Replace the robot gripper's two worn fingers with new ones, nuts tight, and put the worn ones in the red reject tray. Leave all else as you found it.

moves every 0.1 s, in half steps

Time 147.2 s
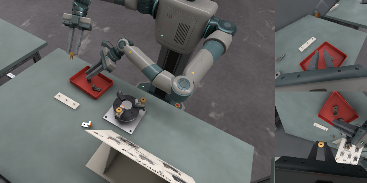C551 R438647420489567427599502487024e423623548 L453682417430568479468497595022e567646379

L532486375519440477514
L534494370518434479500
L535496368513432482514
L535498368510430485500
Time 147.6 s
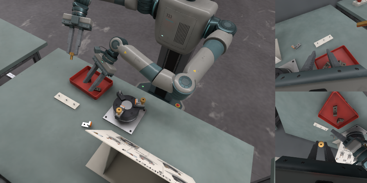C551 R438648420489567427599502487024e423623548 L457681396448578465437493577050e565642378

L535496366505430487514
L537496367502428490500
L537496367496428492500
L534500374491432495500
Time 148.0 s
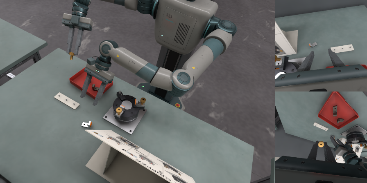C551 R438648420489567427599502487024e423623548 L462680374471582451412497547064e562638380

L532506386489438496500
L527518410490452498500
L519526439491468501500
L513524466493482502500
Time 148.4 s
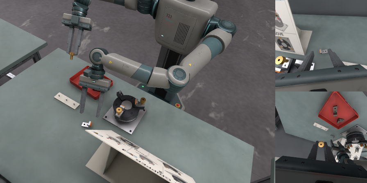C551 R438648420489567427599502487024e423623548 L466683358489580441402500519064e558637384

hold
hold
hold
hold
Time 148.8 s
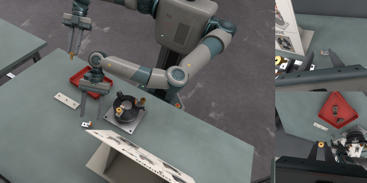C551 R438647420489567427599502487024e423623548 L467685356491579439401500515064e558639384

L500516496500500500488
L500534489500500500476
L499550485
L497554484500502500494
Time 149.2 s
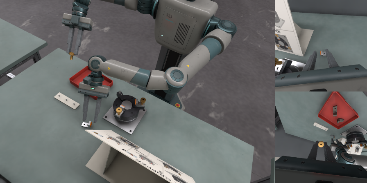C551 R438648420489567427599502487024e423623548 L466691354491579439401500515034e558641385

L499548487
L500536489
L502522494
hold
